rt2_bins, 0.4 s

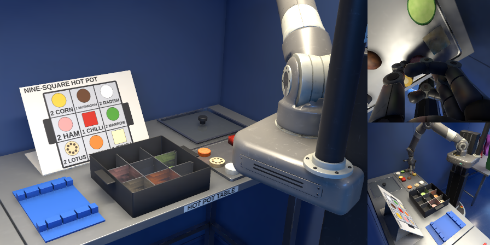R 323 -490 39, -2 -2 -100, -77 -64 3, 54, tips 0 -65 185, 30 -26 118, 0 12 190, -30 -25 119. Base. Camera -329 878 725, 61 -70 -38, -75 -67 3

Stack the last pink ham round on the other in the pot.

0 128 128 128 128 128 128 178 128 132 129 128 128 128 128 128 128 128 128 128 128 128 128
